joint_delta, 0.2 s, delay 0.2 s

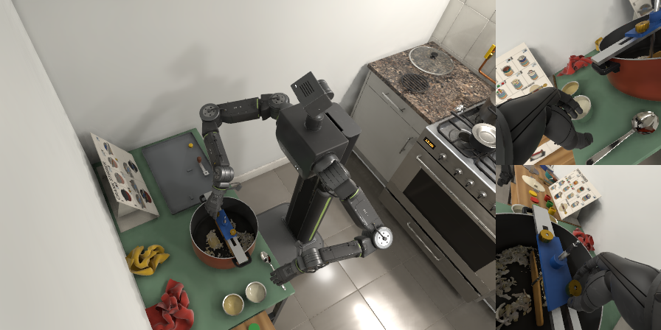R joints 78 29 -96 108 48 -57 52, 492 15 175, 0 0 -100, 78 63 0, 15, tips 8 19 105, 17 58 106, 6 37 59, -8 33 54, -18 33 49. L joints -35 50 24 125 58 -55 16, 371 357 123, 0 -24 -97, -100 0 0, 35, tips 13 -15 105, 18 -63 105, 3 -63 105, -10 -64 102, -24 -66 92. Torso joints 819. Base. Camera 820 720 1620, -33 -49 -81, -88 48 6

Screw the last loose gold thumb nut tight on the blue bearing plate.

R500500500500500500500493t487506499i512495499m500500499r500500499l500500500 L500500500500500500500501t500500499i500500500m500500500r500500500l500500500 B500500500
